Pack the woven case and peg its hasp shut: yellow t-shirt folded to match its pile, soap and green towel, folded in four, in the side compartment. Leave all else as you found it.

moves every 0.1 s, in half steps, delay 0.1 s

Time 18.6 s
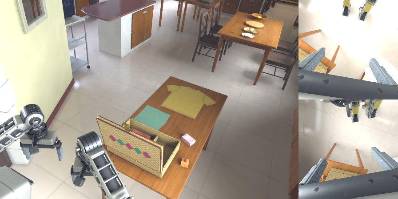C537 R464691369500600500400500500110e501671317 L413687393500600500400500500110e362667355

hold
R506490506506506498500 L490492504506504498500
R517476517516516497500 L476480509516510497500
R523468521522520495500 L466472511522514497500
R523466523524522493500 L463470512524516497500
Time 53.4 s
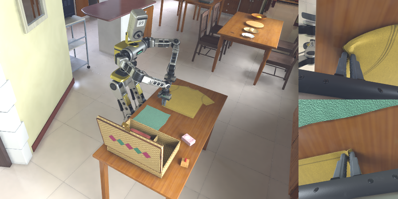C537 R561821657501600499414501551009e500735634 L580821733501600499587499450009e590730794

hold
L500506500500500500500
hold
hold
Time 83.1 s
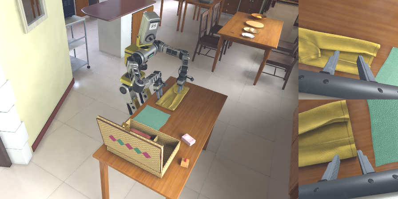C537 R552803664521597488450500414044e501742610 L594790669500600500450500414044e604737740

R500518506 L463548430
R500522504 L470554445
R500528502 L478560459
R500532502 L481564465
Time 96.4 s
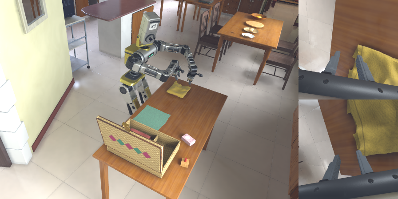C537 R603805753531591526453539420040e556754674 L633804736510592538454538420040e614740785

R489468481494500502500 L491464480494500502500
R480470461486502503500 L482466459486502503500
R474472455482502505500 L476466451484502505500
R472472455482502505500 L474466451482500505500
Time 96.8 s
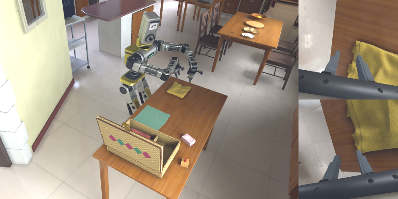C537 R602798751530592523453536419040e556749671 L632798733509593535453535419040e615737784

R472472453482500505500 L476466453482500505500
R472472451482500505500 L476468455482502505500
R470470453482502505500 L476468455484502505500
R470470455482502505500 L476468453484500505500
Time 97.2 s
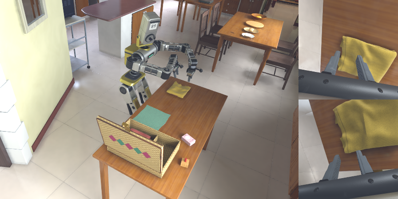C537 R595791739527596509451521415040e557743666 L626789722506598521451521415040e615735782

R472472455482500505500 L476466451482500505500
R474474455482500505500 L476466451482500505500
R474472455482502505500e499466486 L476466453482500505500e503486486
R474474457484500505500e499456482 L478468457484500505500
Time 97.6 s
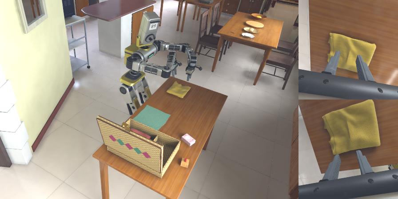C537 R588785729524597495450508414040e556738662 L620782711502600508450508414040e615733779

R483484473490500504500 L487480473490500502500
R494496490 L496494490
hold
hold
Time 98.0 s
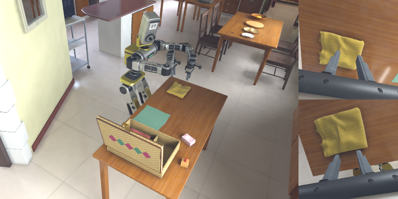C537 R585781723521597488450500414040e556732660 L617777705500600500450500413040e615731777

R495526488504500498506 L490530490504500500506
R489552474506500496500 L481560479508500498500
R485562465506500494500 L477574471510500498500
R483560467508500494500 L479572471508500496500
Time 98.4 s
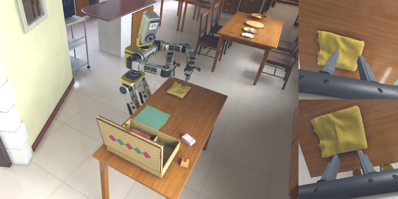C537 R584787720522597490450503414046e554735656 L615784703500600503450503413046e615734773

R483560469508500494500 L479570473508500496500
R485560465506500494500 L477570473508500496500
R485560465506500494500 L477572473508500498500
R487560469506500496500 L479568473508500498500
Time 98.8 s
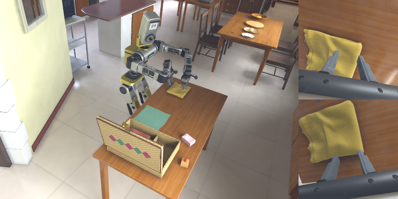C537 R580800713527596495450510414046e549743646 L610799697503599510450510414046e613741763

R493548482504500498500 L489550481
R498532492 L496532494
R500524498 L500524500
R500524500 L500524500
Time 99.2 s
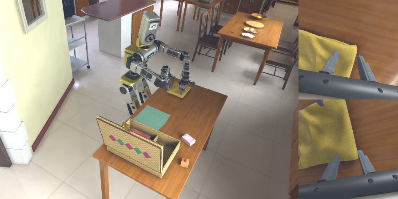C537 R578810709529596498450513414046e544749641 L608811693503599514450514414046e611746757

R500524500 L500524498
R500524500 L500524500
R500524500 L500524500
R498522500 L500522498
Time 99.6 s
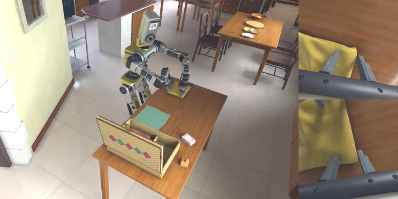C537 R578816709529596498450513414046e544752641 L607816693503599513450513414046e610749756

R500514500
L500504500
hold
hold
